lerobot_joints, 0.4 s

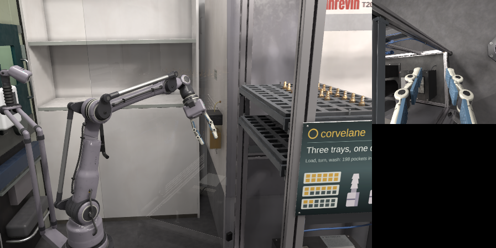R joints 1 15 82 -34 92 -38, 457 -143 1187, -5 -56 -82, -61 67 -43, 43. Camera -420 -820 1553, 72 64 -27, 66 -75 -2
{"j1.pos": 1.1, "j2.pos": 15.4, "j3.pos": 81.7, "j4.pos": -34.4, "j5.pos": 91.9, "j6.pos": -38.3, "grip.pos": 40}

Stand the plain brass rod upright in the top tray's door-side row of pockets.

{"j1.pos": 3.7, "j2.pos": 12.0, "j3.pos": 87.6, "j4.pos": -45.8, "j5.pos": 85.4, "j6.pos": -52.5, "grip.pos": 40}
